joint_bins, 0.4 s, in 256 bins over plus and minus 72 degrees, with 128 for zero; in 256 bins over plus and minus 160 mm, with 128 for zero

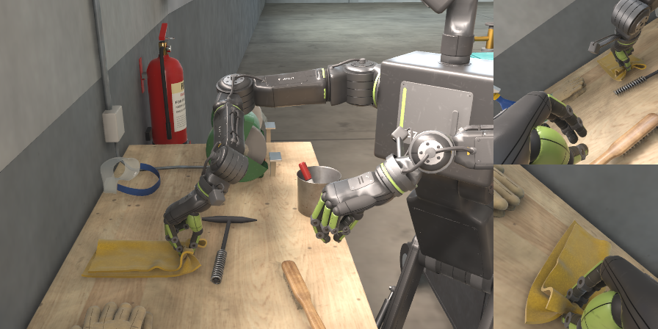R joints 84 49 -100 95 47 -81 101, 557 -324 33, 0 -1 -100, 68 -73 1, 3, tips 16 32 125, 24 49 125, 7 49 126, -10 43 56, -22 42 51. L joints 106 40 -105 109 82 -34 32, 497 25 182, 5 -23 -97, -69 70 -20, 6, tips 15 -36 125, 24 -57 125, 6 -57 125, -10 -40 66, -22 -39 60. Torso joints 469. Camera 1171 486 648, -66 -65 -38, -70 71 -2

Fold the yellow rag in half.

128 128 128 128 128 128 128 117 127 109 131 129 149 128 128 151 129 128 126 135 128 127 132 128 128 128 128 128 128 128 16 128 128 128 128 128 128 128 128 128 128 128 128 128 128 128 128
